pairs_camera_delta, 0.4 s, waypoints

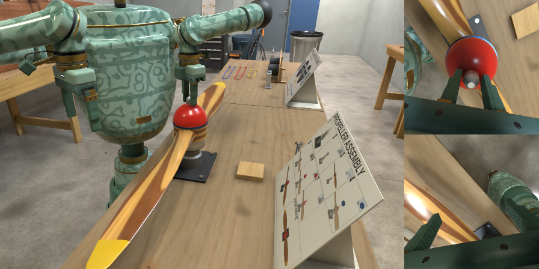R -281 -38 673, 0 90 44, -73 -30 62, 110. L -41 -115 948, 0 90 44, 60 36 -72, 33. Base. Camera 1433, 0 -90 -44

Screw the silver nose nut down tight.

R: position x=+0 y=+0 z=+0 | L: position x=+0 y=+0 z=+0 rotation rx=+0.0 ry=+10.1 rz=+5.0 grip=-17
